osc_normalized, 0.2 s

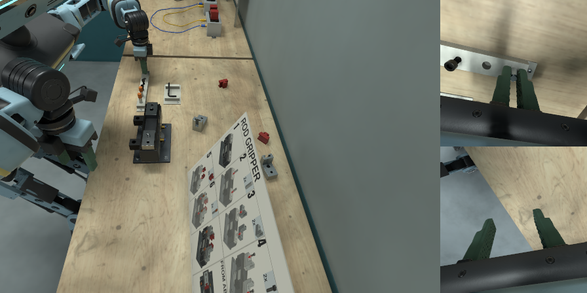R 357 -282 212, -1 0 -100, 99 -17 -1, 56. L 339 360 38, 1 0 -100, -14 99 0, 10. Base. Camera 644 -622 694, 5 65 -75, 100 3 9

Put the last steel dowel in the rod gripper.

[0.000, 0.000, 0.000, 0.000, 0.000, 0.000, -0.02, 0.009, -0.023, 0.117, 0.000, 0.000, 0.000, 1.00, 0.000, 0.000, 0.000]
